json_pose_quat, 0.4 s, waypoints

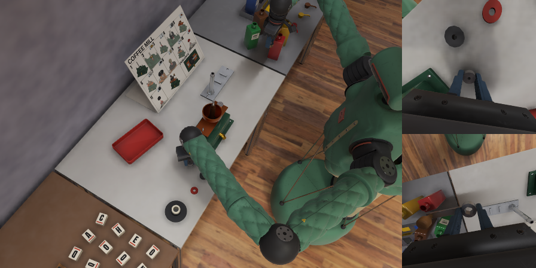R 509 -303 242, 0 0 -100, 38 93 0, 34. L 777 237 20, 0 0 -100, 92 39 0, 26. Camera 691 897 1384, 4 -51 -86, -99 -15 4
{"right": {"position": [0.509, -0.303, 0.242], "rotation": [0.000, -0.191, -0.982, -0.001], "gripper": 0.034}, "left": {"position": [0.777, 0.237, 0.020], "rotation": [0.001, 0.553, 0.833, 0.001], "gripper": 0.026}}

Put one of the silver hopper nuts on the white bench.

{"right": {"rotation": [0.001, -0.191, -0.982, 0.000], "gripper": 0.000}, "left": {"position": [0.777, 0.237, 0.019], "gripper": 0.000}}
